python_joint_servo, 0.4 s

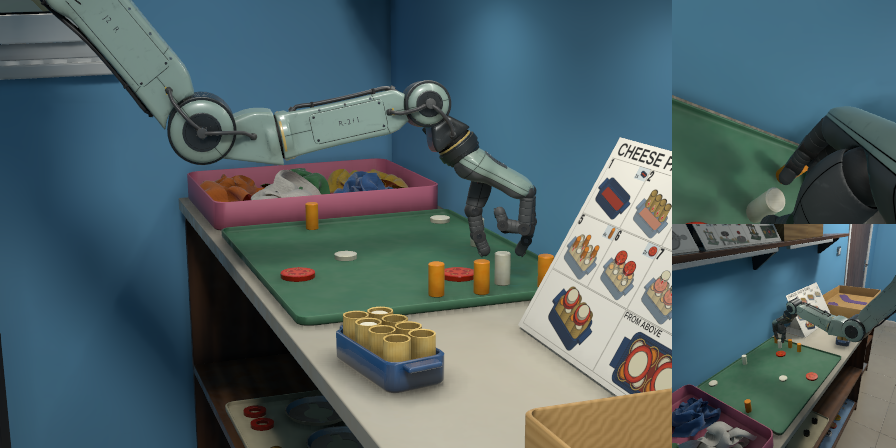R joints 36 29 71 -7 -64 12, 646 -411 69, 0 0 -100, 68 -73 0, 22, tips 19 27 149, 20 85 150, 8 52 89, -13 49 80. Torso joints 755. Base. Camera -686 -1455 501, 66 71 -23, 73 -68 -2
arm.servo_j([0.621, 0.514, 1.239, -0.131, -1.119, 0.217])
arm.gripper.move(0.022)
arm.move_thumb(0.019, 0.027, 0.149)
arm.move_index(0.020, 0.085, 0.150)
arm.move_middle(0.008, 0.052, 0.089)
arm.move_ring(-0.013, 0.049, 0.080)
torso.move(0.755)
base.move(0.000, 0.000, 0.000)

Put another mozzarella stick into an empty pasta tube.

arm.servo_j([0.621, 0.513, 1.208, -0.133, -1.086, 0.222])
arm.gripper.move(0.021)
arm.move_thumb(0.019, 0.028, 0.149)
arm.move_ring(-0.013, 0.048, 0.079)
